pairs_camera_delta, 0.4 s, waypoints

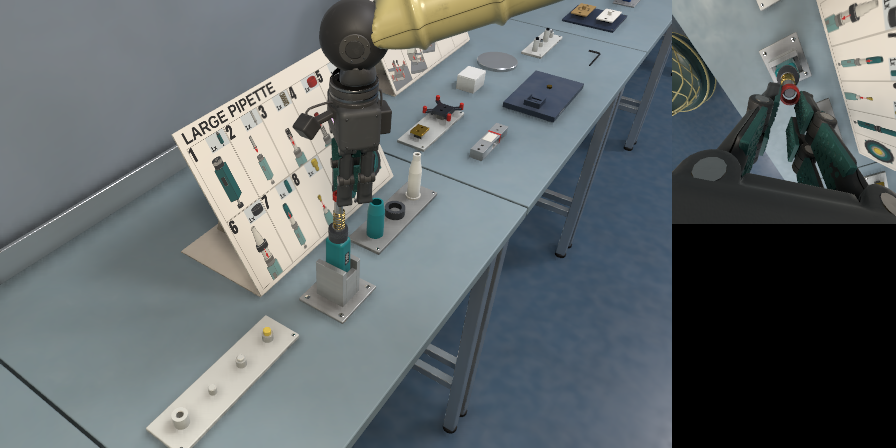R 23 -53 887, 0 76 65, -23 -63 74, 18. Camera 1554, 0 -76 -65

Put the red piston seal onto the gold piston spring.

position x=-1 y=+3 z=+2 grip=-5
